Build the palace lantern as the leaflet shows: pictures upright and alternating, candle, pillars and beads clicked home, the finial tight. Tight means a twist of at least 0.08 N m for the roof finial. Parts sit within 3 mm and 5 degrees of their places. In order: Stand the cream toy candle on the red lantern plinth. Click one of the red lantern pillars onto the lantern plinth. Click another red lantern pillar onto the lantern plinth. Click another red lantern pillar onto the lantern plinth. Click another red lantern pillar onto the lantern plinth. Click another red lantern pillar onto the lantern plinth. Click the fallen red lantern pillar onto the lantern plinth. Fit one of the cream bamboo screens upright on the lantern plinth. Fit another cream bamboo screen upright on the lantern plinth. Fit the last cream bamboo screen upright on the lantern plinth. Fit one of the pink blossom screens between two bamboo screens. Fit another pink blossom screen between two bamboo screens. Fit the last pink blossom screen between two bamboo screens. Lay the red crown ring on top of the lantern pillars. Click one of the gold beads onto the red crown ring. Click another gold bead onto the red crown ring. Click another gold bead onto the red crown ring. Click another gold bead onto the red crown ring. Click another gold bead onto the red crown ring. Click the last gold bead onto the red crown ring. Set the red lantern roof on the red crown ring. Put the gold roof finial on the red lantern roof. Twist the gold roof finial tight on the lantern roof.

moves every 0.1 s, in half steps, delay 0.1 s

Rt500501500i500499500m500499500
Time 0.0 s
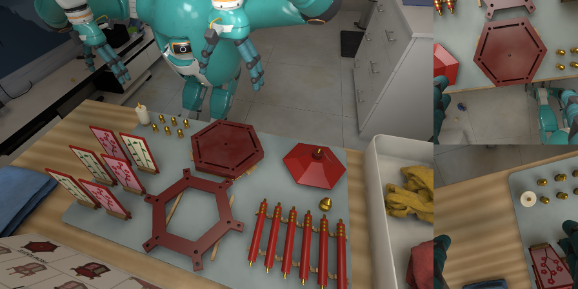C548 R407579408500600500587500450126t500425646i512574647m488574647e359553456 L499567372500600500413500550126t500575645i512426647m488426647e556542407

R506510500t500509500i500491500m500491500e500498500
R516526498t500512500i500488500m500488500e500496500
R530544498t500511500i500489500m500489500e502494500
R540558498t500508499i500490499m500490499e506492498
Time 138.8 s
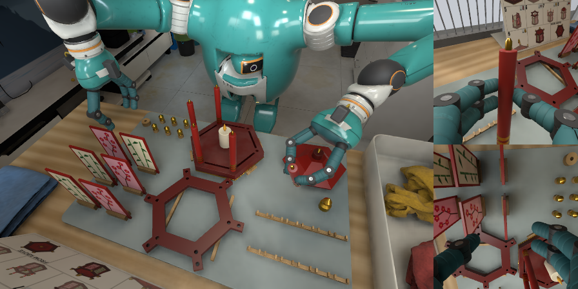C548 R435576354500600500532500595060t500461645i512538647m488538647e401539416 L529589317431551449438495579011t500515645i512487647m488486646e634548383

L474500526488520516500
L476496530488522516500e500492504
L480496534490522518500t500476487i500522489m500522490
L482492536488522520500e500492504
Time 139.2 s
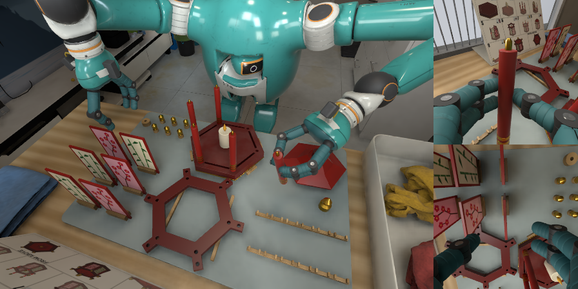C548 R435576354500600500532500595060t500461645i512538647m488538647e401540416 L523588323417537458454496589011t500515645i512487647m488486646e634547383

L486496540490522518500
L488490542490520518500
L492492542492518518500e500496502
L496490538492518518500
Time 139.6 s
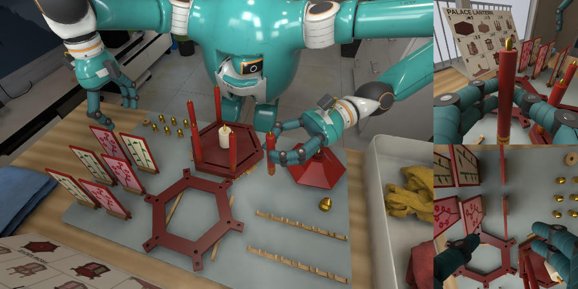C548 R435576354500600500532500595060t500461645i512538647m488538647e401540416 L520586331408523468466498594011t500515645i512487646m488486646e634546384

L498490536492516518500
L500496532496512514500e500498504
L500490526496510512500
L500488520496508510500
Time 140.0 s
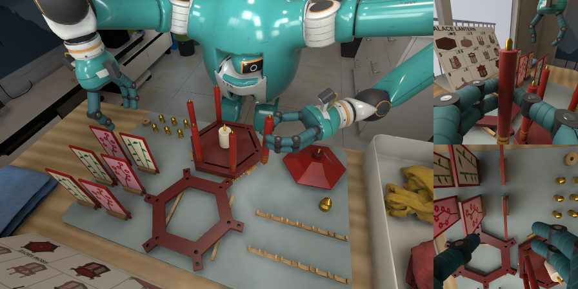C548 R435577354500600500532500595060t500461645i512538647m488538647e401539416 L520584338403510477477499597011t500515645i512487646m488486646e635545385

L502496512498504506500
hold
hold
L500502504500502500500
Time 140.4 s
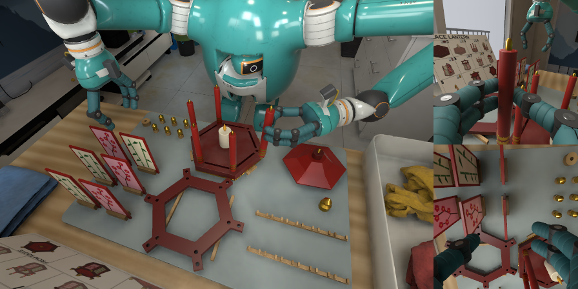C548 R435576354500600500532500595060t500461645i512538647m488538647e401540416 L520582342402505481481500598011t500515645i512487646m488486646e635545385

L500504524500508500500
L500506546500516500500
L501508570500526500500
L501510588500532500500
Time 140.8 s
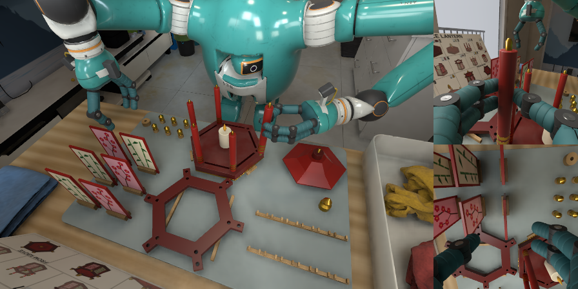C548 R435576354500600500532500595060t500461645i512538647m488538647e401540416 L520583349401505489489500599011t500515645i512487646m488486646e636545387

L501510596500534500500
L499510598500534500500
L491516598500534500500
L485522592500530500500e484500476
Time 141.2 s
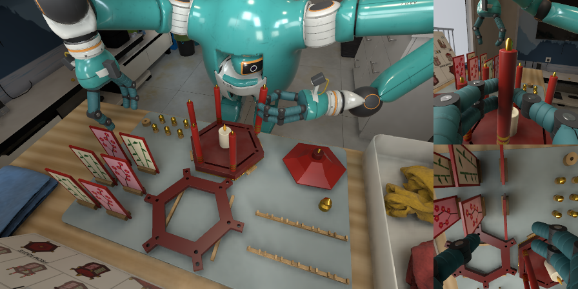C548 R435576354500600500532500595060t500461645i512538647m488538647e401540416 L520586370401505513513500599011t500515645i512487646m488486646e637546387

L481528580500524500500
L479532562500518500500
L486534534
L494530512
